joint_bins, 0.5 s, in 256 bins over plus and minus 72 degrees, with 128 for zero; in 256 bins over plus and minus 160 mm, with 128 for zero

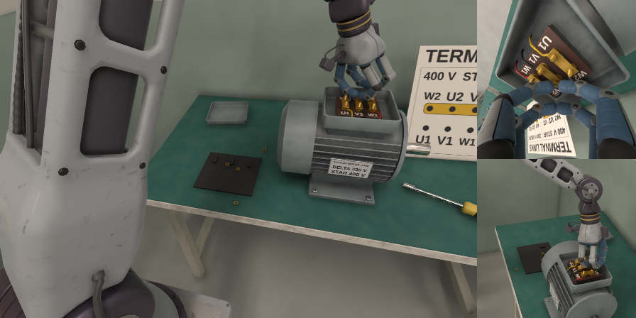R joints 26 27 91 -23 51 -57, 847 -342 233, 6 -37 -93, 73 65 -21, 5, tips 18 -10 130, 18 11 131, -18 6 129, -18 -6 129. Torso joints 305. Base. Camera 275 -214 535, 70 24 -68, 25 -96 -7

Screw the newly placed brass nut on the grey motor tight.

127 134 118 126 144 162 0 128 128 128 128 128 128 128 128 128 128 128 128 128 128 128 128
